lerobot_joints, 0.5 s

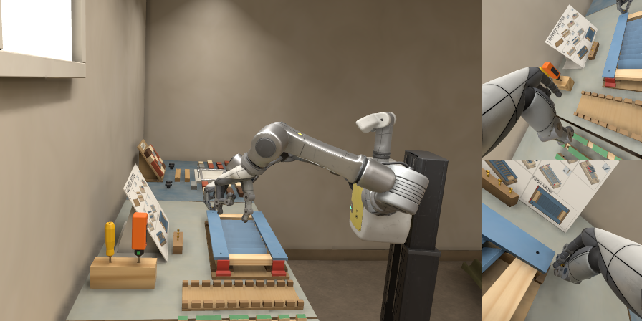R joints 80 60 -83 108 57 -57 66, 717 -178 910, 0 0 -100, 98 21 0, 0, tips 18 47 134, 26 57 135, 7 53 134, -11 45 64. L joints 76 103 -56 92 119 -73 -19, 568 557 1133, -1 0 -100, -86 51 1, 44, tips 12 -9 132, 16 -93 134, 7 -47 80, -11 -43 71. Torso joints 626. Base. Camera 484 1606 1475, 7 -98 -18, -99 -8 6
{"right_j1.pos": 80.1, "right_j2.pos": 60.3, "right_j3.pos": -83.0, "right_j4.pos": 108.0, "right_j5.pos": 56.6, "right_j6.pos": -56.8, "right_j7.pos": 65.7, "right_grip.pos": 0, "right_thumb_x.pos": 17.9, "right_thumb_y.pos": 46.7, "right_thumb_z.pos": 133.8, "right_index_x.pos": 25.9, "right_index_y.pos": 57.4, "right_index_z.pos": 135.0, "right_middle_x.pos": 6.5, "right_middle_y.pos": 53.4, "right_middle_z.pos": 134.2, "right_ring_x.pos": -11.2, "right_ring_y.pos": 44.7, "right_ring_z.pos": 64.0, "left_j1.pos": 75.7, "left_j2.pos": 102.5, "left_j3.pos": -55.6, "left_j4.pos": 91.5, "left_j5.pos": 119.0, "left_j6.pos": -72.6, "left_j7.pos": -18.8, "left_grip.pos": 43, "left_thumb_x.pos": 12.0, "left_thumb_y.pos": -9.2, "left_thumb_z.pos": 131.8, "left_index_x.pos": 16.2, "left_index_y.pos": -92.7, "left_index_z.pos": 133.7, "left_middle_x.pos": 7.0, "left_middle_y.pos": -46.7, "left_middle_z.pos": 79.7, "left_ring_x.pos": -10.8, "left_ring_y.pos": -43.2, "left_ring_z.pos": 71.4, "t1.pos": 626.0, "forward.pos": 0.0, "left.pos": 0.0, "turn_left.pos": 0.0}

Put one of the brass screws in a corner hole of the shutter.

{"right_j1.pos": 79.8, "right_j2.pos": 59.9, "right_j3.pos": -83.1, "right_j4.pos": 108.0, "right_j5.pos": 56.0, "right_j6.pos": -56.8, "right_j7.pos": 66.0, "right_grip.pos": 0, "right_thumb_x.pos": 17.8, "right_thumb_y.pos": 50.0, "right_thumb_z.pos": 132.7, "right_index_x.pos": 24.9, "right_index_y.pos": 54.9, "right_index_z.pos": 134.4, "right_middle_x.pos": 6.1, "right_middle_y.pos": 52.1, "right_middle_z.pos": 134.1, "right_ring_x.pos": -11.2, "right_ring_y.pos": 44.2, "right_ring_z.pos": 64.5, "left_j1.pos": 75.7, "left_j2.pos": 102.5, "left_j3.pos": -55.6, "left_j4.pos": 91.5, "left_j5.pos": 119.0, "left_j6.pos": -72.6, "left_j7.pos": -18.8, "left_grip.pos": 43, "left_thumb_x.pos": 12.0, "left_thumb_y.pos": -9.1, "left_thumb_z.pos": 131.8, "left_index_x.pos": 16.3, "left_index_y.pos": -92.3, "left_index_z.pos": 133.2, "left_middle_x.pos": 7.0, "left_middle_y.pos": -47.0, "left_middle_z.pos": 79.4, "left_ring_x.pos": -10.8, "left_ring_y.pos": -43.1, "left_ring_z.pos": 70.6, "t1.pos": 626.0, "forward.pos": 0.0, "left.pos": 0.1, "turn_left.pos": 0.0}
